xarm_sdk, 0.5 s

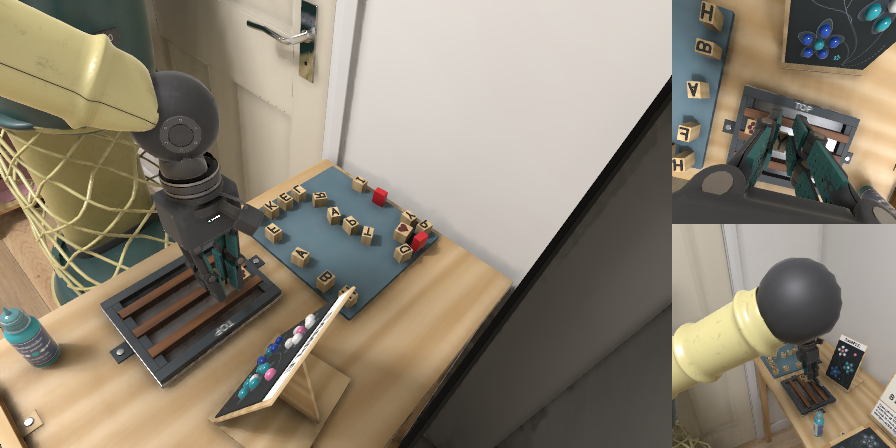R 710 -183 78, 15 -1 -99, -10 -100 0, 17. Camera 1002 -379 536, -37 60 -71, 79 61 10
arm.set_servo_cartesian([710.5, -182.5, 78.3, -179.7, -8.4, -5.7])
arm.set_gripper_position(127)

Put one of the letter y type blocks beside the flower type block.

arm.set_servo_cartesian([710.3, -184.8, 74.4, -179.7, -8.0, -5.4])
arm.set_gripper_position(69)
